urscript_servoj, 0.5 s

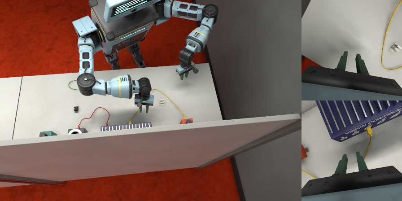R joints 121 30 -99 98 -106 88 -75, 569 -164 100, 30 -20 -93, -58 -81 -1, 28. L joints 129 44 -107 112 -93 76 -112, 496 192 98, 17 0 -99, -1 -100 0, 26. Torso joints 420. Base. Camera 975 -394 1341, -33 22 -92, 51 86 3
servoj([2.1086, 0.5167, -1.7260, 1.7026, -1.8587, 1.5316, -1.3174]) # right
rq_move(191) # right
servoj([2.2485, 0.7606, -1.8677, 1.9623, -1.6199, 1.3190, -1.9480]) # left
rq_move(195) # left
set_torso([0.420])
set_base([0.000, 0.000, 0.0000])

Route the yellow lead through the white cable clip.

servoj([2.1093, 0.5194, -1.7260, 1.7067, -1.8588, 1.5322, -1.3160]) # right
servoj([2.2498, 0.7600, -1.8671, 1.9654, -1.6204, 1.3199, -1.9444]) # left
set_base([-0.006, -0.012, -0.0211])
